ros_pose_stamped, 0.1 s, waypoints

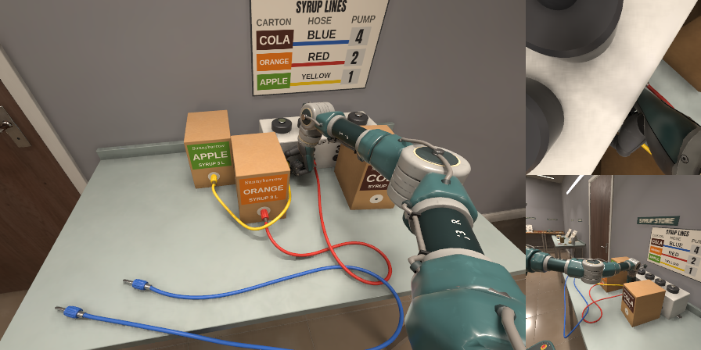R 673 -362 897, 33 67 -67, -21 -64 -74, 5, tips 18 33 106, 20 61 108, 6 45 62, -10 43 56, -22 42 51. Base. Head -24 40. Camera 133 -41 1410, 69 -31 -65, -41 -91 0
pose: {position: {x: 0.6733, y: -0.3624, z: 0.8970}, orientation: {x: -0.898, y: 0.165, z: -0.111, w: 0.392}}
gripper: {position: 0.0046}
thumb: {thumb_x: 0.0185, thumb_y: 0.0332, thumb_z: 0.1061}
index: {index_x: 0.0196, index_y: 0.0609, index_z: 0.1079}
middle: {middle_x: 0.0065, middle_y: 0.0447, middle_z: 0.0624}
ring: {ring_x: -0.0098, ring_y: 0.0429, ring_z: 0.0562}
little: {little_x: -0.0217, little_y: 0.0415, little_z: 0.0511}
base: {forward: 0.0000, left: 0.0000, turn_left: 0.000}
head: {pan: -0.426, tilt: 0.706}

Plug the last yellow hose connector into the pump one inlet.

pose: {position: {x: 0.6619, y: -0.3738, z: 0.9143}, orientation: {x: -0.897, y: 0.169, z: -0.114, w: 0.391}}
gripper: {position: 0.0122}
thumb: {thumb_x: 0.0176, thumb_y: 0.0262, thumb_z: 0.1070}
index: {index_x: 0.0187, index_y: 0.0673, index_z: 0.1071}
middle: {middle_x: 0.0065, middle_y: 0.0447, middle_z: 0.0644}
ring: {ring_x: -0.0098, ring_y: 0.0419, ring_z: 0.0572}
little: {little_x: -0.0210, little_y: 0.0407, little_z: 0.0517}
base: {forward: 0.0000, left: 0.0004, turn_left: 0.000}
head: {pan: -0.424, tilt: 0.707}
